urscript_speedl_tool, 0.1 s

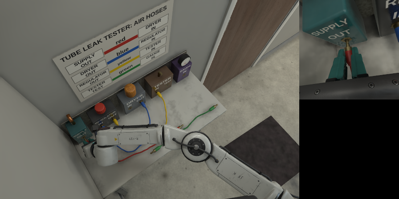R -290 982 268, -56 73 40, 78 31 54, 15. Camera 1041, -1 90 45, 100 1 0

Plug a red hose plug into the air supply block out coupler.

speedl(in_tool([0.014, 0.005, 0.018, 0.00, 0.00, 0.00]), a=5)
rq_move(255)
